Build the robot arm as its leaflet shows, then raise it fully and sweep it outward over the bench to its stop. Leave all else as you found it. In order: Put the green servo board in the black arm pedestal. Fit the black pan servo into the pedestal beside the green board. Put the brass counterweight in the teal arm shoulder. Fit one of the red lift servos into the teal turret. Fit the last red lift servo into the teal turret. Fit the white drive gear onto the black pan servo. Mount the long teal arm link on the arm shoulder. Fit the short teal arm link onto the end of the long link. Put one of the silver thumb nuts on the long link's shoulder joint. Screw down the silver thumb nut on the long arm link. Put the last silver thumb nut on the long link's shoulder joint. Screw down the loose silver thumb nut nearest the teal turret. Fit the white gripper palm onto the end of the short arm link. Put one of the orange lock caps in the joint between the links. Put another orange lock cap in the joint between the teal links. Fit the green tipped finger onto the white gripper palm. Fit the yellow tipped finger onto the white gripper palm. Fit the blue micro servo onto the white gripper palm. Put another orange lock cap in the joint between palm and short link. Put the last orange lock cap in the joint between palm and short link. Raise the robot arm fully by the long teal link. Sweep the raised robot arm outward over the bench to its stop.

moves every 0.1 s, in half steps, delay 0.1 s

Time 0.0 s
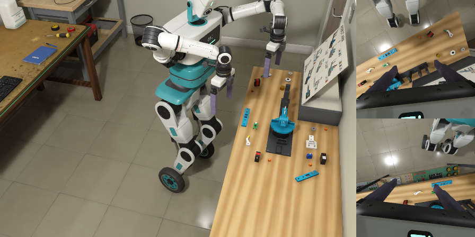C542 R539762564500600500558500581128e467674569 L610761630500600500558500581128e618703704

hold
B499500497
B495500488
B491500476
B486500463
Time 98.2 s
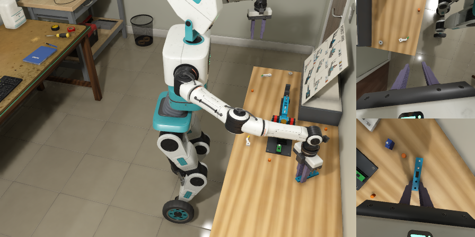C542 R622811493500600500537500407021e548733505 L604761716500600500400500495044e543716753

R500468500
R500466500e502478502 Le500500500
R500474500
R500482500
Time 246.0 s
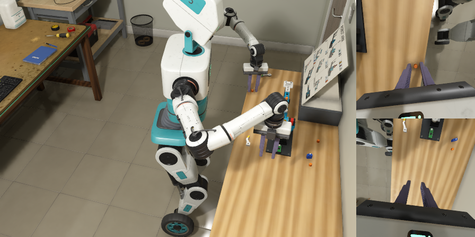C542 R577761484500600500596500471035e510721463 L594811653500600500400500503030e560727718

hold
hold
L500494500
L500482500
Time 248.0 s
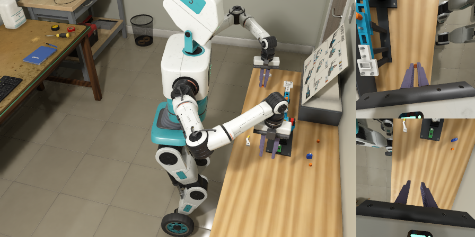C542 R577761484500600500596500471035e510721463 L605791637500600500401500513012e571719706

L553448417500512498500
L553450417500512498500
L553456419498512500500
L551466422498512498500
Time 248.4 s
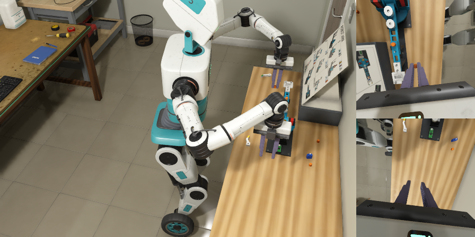C542 R577761484500600500596500471035e510721463 L617780619500600500402499522012e581713688

L546478430500510498500
L540490443500506498500
L526508465500504498500
L514522482
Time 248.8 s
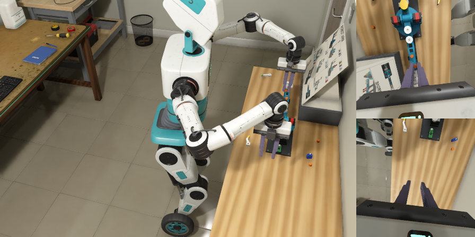C542 R577761484500600500596500471035e510721463 L626776605499600500404499528012e586712669

L506522495
L500516500
hold
hold
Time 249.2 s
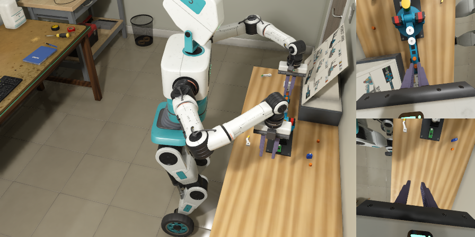C542 R577761484500600500596500471035e510721463 L627780604500600500404500529012e587714667

hold
L502500500
L502502500
L500508500
L500510500
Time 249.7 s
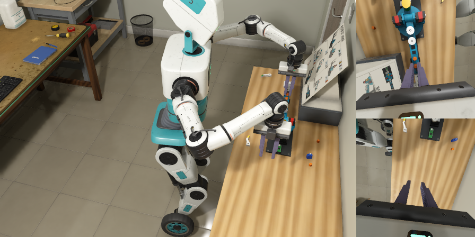C542 R577761484500600500596500471035e510721463 L627780604500600500404500529012e587714667

L500510500
L500508500
hold
hold
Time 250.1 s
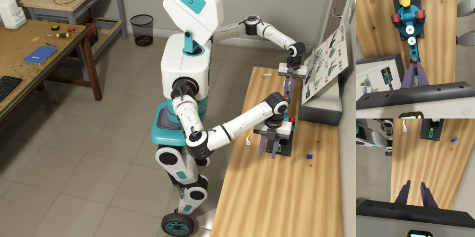C542 R577761484500600500596500471035e510721463 L627782604500600500404500529012e587715667

hold
L500502500
L500506500
L500510500
L500512500
L500516500
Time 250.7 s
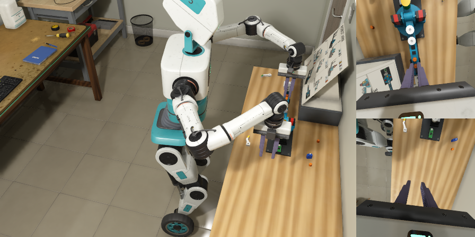C542 R577761484500600500596500471035e510721463 L627782604500600500404500529012e587716667

L500518500
L500518500
hold
hold
L500510500
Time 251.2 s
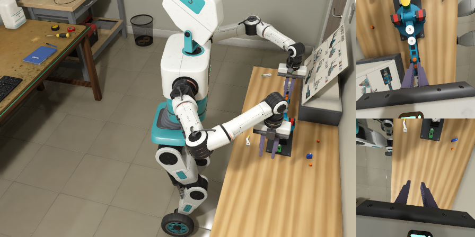C542 R577761484501600500596499471035e510721463 L627783604501600500404501529012e587716667

L500502500
L500498500
hold
L500496500
hold
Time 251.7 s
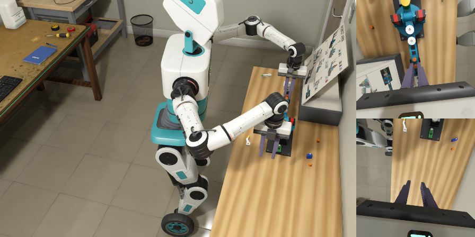C542 R577761484500600500596500471035e510721463 L627783604500600500404500529012e587716667

hold
L500498500500500500524
hold
hold
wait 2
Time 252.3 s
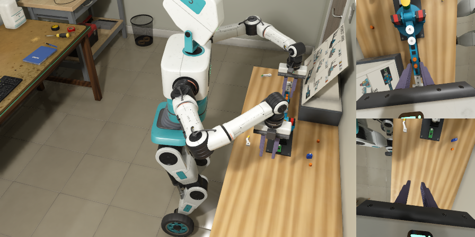C542 R577761484500600500596500471035e510721463 L627782604500600500404500529036e587716667

L500500500
L500494500
L500480500
L499468508500496500500
L501462524500490500500
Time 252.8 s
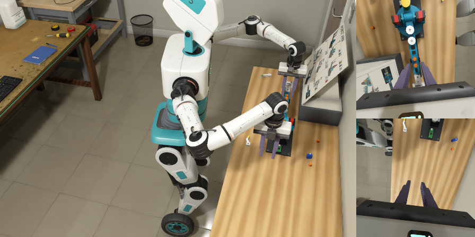C542 R577761484500600500596500471035e510721463 L627780604500600500404500529036e587715667

L501468548500472500500
L500482568500448500500e485482560
L500496585500430500500
L501504593500422500500
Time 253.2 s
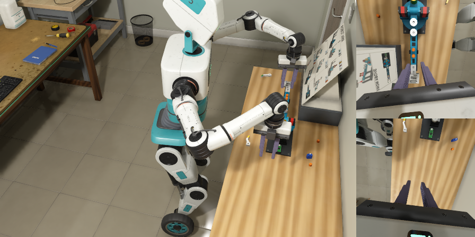C542 R577761484500600500596500471035e510721463 L627774614500600500400500507036e584711675

L497512599500420500500
L494522605500422502500
L496528607500426502500
L500528605500428500500
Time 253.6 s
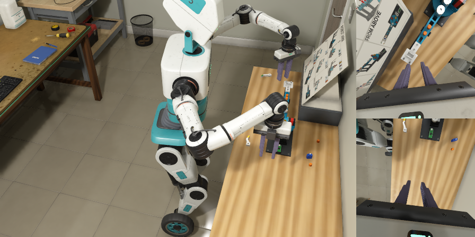C542 R577761484500600500596500471035e510721463 L626776635500600500414500450036e578712693

L500530603500428500500
L496534603500428502500e458512559
L496538603500426502500
L499538601502424500500
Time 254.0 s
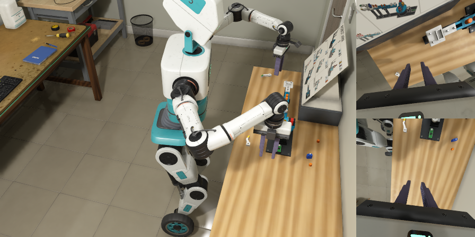C542 R577761484500600500596500471035e510721463 L626783658500600499453499412036e569715708

L499540597502424500500
L500542591500426500500
L499544579500440500500
L501544564502460500500
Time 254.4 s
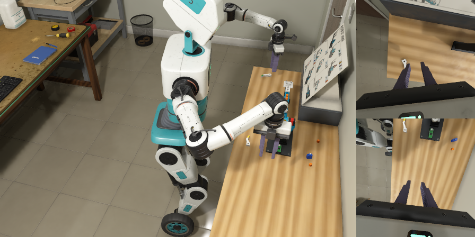C542 R577761484500600500596500471035e510721463 L625792680500600499509499400036e560720718

L501540546502478500500
L501532526
L499526510
L500516502
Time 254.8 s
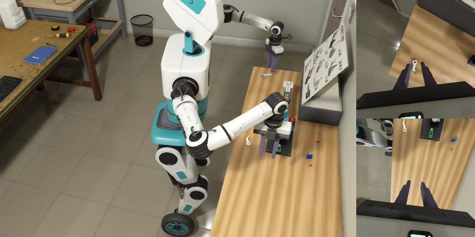C542 R577761484500600500596500471035e510721463 L625801690500600500529500404036e557723721

L500510500
hold
hold
hold
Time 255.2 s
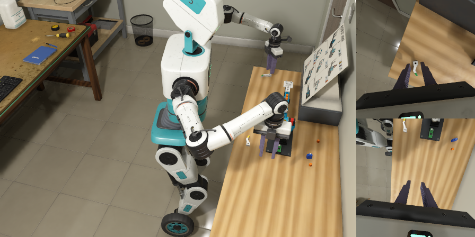C542 R577761484500600500596500471035e510721463 L625803690500600500528500404036e557724721

L502512500500498500500
L502526500500496500500e506498495
L502532500e507504495
L502526498e504506498
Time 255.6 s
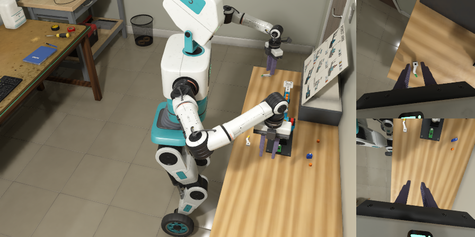C542 R577761484500600500596500471035e510721463 L625806691500600500530500404036e558724720

L498520500
L498512500
hold
hold
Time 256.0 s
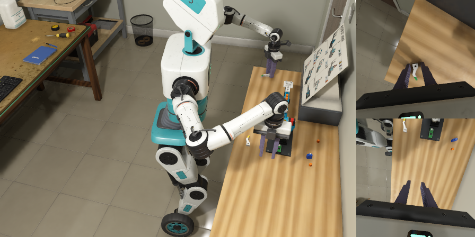C542 R577761484500600500596500471035e510721463 L625811690500600500530500405036e558725720

hold
L502500500500500500464
hold
L500500500
hold
